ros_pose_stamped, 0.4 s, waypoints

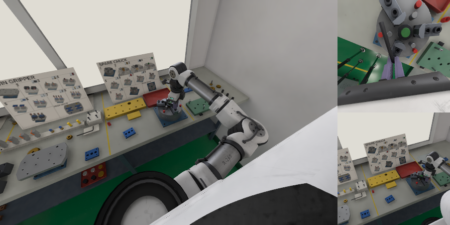R 649 -277 994, 1 -1 -100, 61 -79 1, 7. Base. Head -26 49. Camera 240 -34 1473, 60 -29 -75, -44 -90 0
pose: {position: {x: 0.6489, y: -0.2772, z: 0.9942}, orientation: {x: 0.946, y: 0.323, z: 0.003, w: 0.004}}
gripper: {position: 0.0073}
base: {forward: 0.0000, left: 0.0000, turn_left: 0.000}
head: {pan: -0.450, tilt: 0.849}

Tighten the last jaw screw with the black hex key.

pose: {position: {x: 0.6488, y: -0.2770, z: 0.9917}, orientation: {x: 0.997, y: -0.074, z: 0.000, w: -0.001}}
gripper: {position: 0.0003}
base: {forward: 0.0001, left: -0.0001, turn_left: 0.000}
